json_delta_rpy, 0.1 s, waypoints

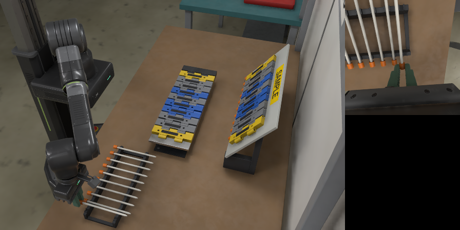R 397 -620 63, 0 0 -100, 0 -100 0, 12. Base. Camera 862 -1085 1009, -22 67 -70, 95 30 -1

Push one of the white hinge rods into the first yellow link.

{"arm": {"position": {"x": -7.8, "y": 100.7, "z": 30.5}, "rotation": {"roll": 0.1, "pitch": 0.0, "yaw": 0.1}, "grip": 0.00}, "base": {"forward": -0.1, "left": -0.1, "turn_left": 0.0}}
